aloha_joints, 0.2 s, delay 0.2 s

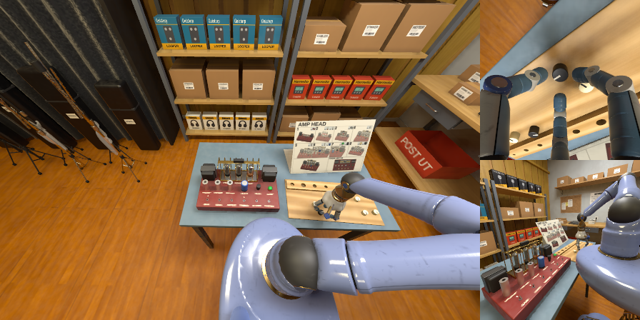R joints 99 56 62 131 -77 49 -1, 294 -246 51, -1 0 -100, 94 34 -1, 35, tips 0 -26 147, 22 13 146, -22 13 146. Torso joints 597. Base. Head 0 52. Camera 15 151 794, 61 0 -79, 0 -100 0
[1.721, 0.984, 1.083, 2.280, -1.348, 0.861, -0.025, 0.25, 0.000, -0.026, 0.147, 0.022, 0.013, 0.146, -0.022, 0.013, 0.146, 0.597, 0.000, 0.000, 0.000, 0.001, 0.909]

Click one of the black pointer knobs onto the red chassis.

[1.675, 1.027, 1.004, 2.273, -1.441, 0.824, 0.036, 0.25, 0.000, -0.026, 0.147, 0.022, 0.013, 0.146, -0.022, 0.013, 0.146, 0.597, 0.000, 0.000, 0.000, 0.001, 0.909]
